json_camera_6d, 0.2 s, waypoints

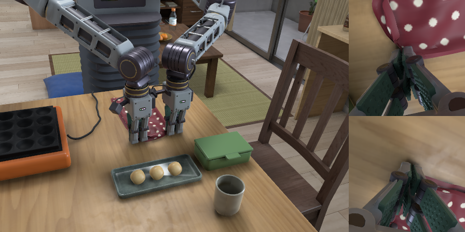R -107 59 958, -4 84 55, -44 -50 74, 2. L -1 38 1003, -6 84 54, -45 -51 74, 2. Camera 589, 5 -84 -54
{"right": {"position": [-0.107, 0.059, 0.958], "rotation": [-0.895, 0.213, -0.392, -0.444, -0.504, 0.741], "gripper": 0.002}, "left": {"position": [-0.001, 0.038, 1.003], "rotation": [-0.893, 0.199, -0.403, -0.446, -0.505, 0.739], "gripper": 0.002}}

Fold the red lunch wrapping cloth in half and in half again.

{"right": {"position": [-0.111, 0.040, 0.952], "rotation": [-0.896, 0.216, -0.389, -0.443, -0.503, 0.742], "gripper": 0.004}, "left": {"position": [-0.005, 0.018, 0.996], "rotation": [-0.891, 0.201, -0.407, -0.450, -0.504, 0.737], "gripper": 0.001}}
